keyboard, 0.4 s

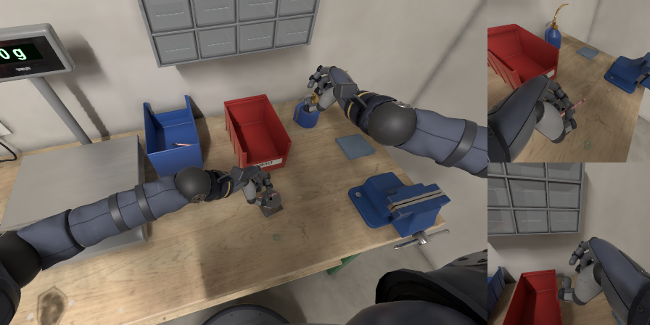R 148 360 478, -57 67 47, 23 -42 88, 14, tips 17 26 106, 18 65 106, 7 44 73, -10 40 65, -22 39 59. L 66 546 304, 64 73 -24, -31 -5 -95, 0, tips 17 -36 106, 19 -54 108, 6 -45 63, -10 -43 56, -22 -41 51. Camera 645, 0 80 60, 100 0 0

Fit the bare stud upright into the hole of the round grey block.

R> d22 f72 s43 k1 q7 l14 z5 index 0 1 0 L> d29 r7 w12 k4 e4 l14
